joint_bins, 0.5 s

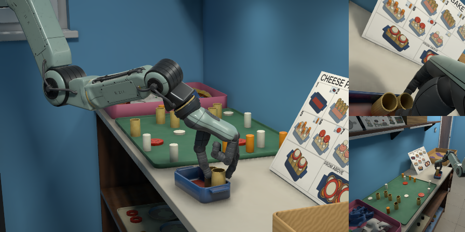R joints 82 21 84 21 -74 -35, 254 -594 66, 0 0 -100, 69 -73 0, 15, tips 20 32 149, 20 79 150, 8 54 75, -14 52 67. Torso joints 755. Base. Camera -686 -1455 501, 66 71 -23, 73 -68 -2

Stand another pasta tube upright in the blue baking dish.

128 128 126 128 130 128 1 128 128 128 128 128 128 128 128 128 128 128 128 128 128 128 128
